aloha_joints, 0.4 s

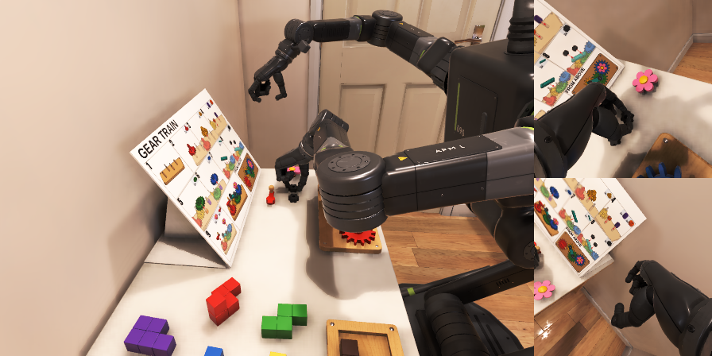R joints 135 66 -120 98 97 -54 12, 558 -340 943, 0 1 -100, 94 33 0, 29, tips 16 17 107, 16 77 108, 6 44 74, -10 40 66, -21 39 60. L joints 88 7 -94 98 43 -72 70, 476 -123 767, 0 0 -100, -88 47 0, 12, tips 15 -26 124, 15 -63 126, 6 -44 74, -10 -40 66, -21 -39 60. Torso joints 181. Base. Camera 460 637 1235, 10 -86 -50, -99 -9 -4
[1.536, 0.123, -1.633, 1.711, 0.754, -1.251, 1.230, 0.13, 0.015, -0.026, 0.124, 0.015, -0.063, 0.126, 0.006, -0.044, 0.074, -0.010, -0.040, 0.066, -0.021, -0.039, 0.060, 2.356, 1.145, -2.099, 1.707, 1.697, -0.943, 0.201, 0.30, 0.016, 0.017, 0.107, 0.016, 0.077, 0.108, 0.006, 0.044, 0.074, -0.010, 0.040, 0.066, -0.021, 0.039, 0.060, 0.181, 0.000, 0.000, 0.000]

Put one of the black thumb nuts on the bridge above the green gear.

[1.569, 0.124, -1.607, 1.732, 0.794, -1.282, 1.224, 0.00, 0.017, -0.047, 0.118, 0.018, -0.043, 0.118, 0.006, -0.044, 0.070, -0.010, -0.040, 0.061, -0.020, -0.039, 0.055, 2.355, 1.146, -2.099, 1.708, 1.697, -0.942, 0.202, 0.30, 0.016, 0.017, 0.106, 0.016, 0.078, 0.108, 0.006, 0.044, 0.074, -0.010, 0.040, 0.065, -0.021, 0.039, 0.059, 0.181, 0.000, 0.000, 0.000]
